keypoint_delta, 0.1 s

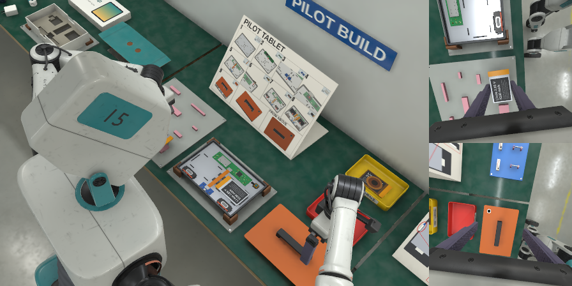R 311 1147 540, 0 100 0, -73 0 -69, 128. L -153 1256 970, 0 100 0, -70 0 -72, 57. Base. Camera 1313, 2 80 60, 100 -3 0

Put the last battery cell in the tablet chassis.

R500500500500500500500500500 L522483485507500506493500492 B500500500
